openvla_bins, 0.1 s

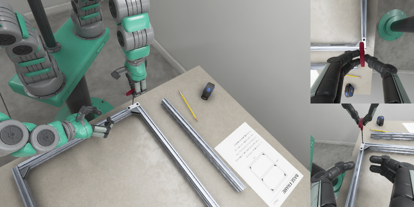R -178 47 748, 54 -21 82, 72 62 -31, 30, tips 0 -24 129, 12 23 131, -12 23 130. L -76 -52 779, -8 57 81, -53 -72 45, 4, tips 0 11 146, 12 -11 145, -12 -9 146. Camera 786, 11 -55 -83

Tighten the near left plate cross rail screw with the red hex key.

128 128 128 128 128 128 61 128 128 128 128 128 128 128 128 128 125 129 127 133 106 95 0 128 128 128 128 128 128 128 128 128
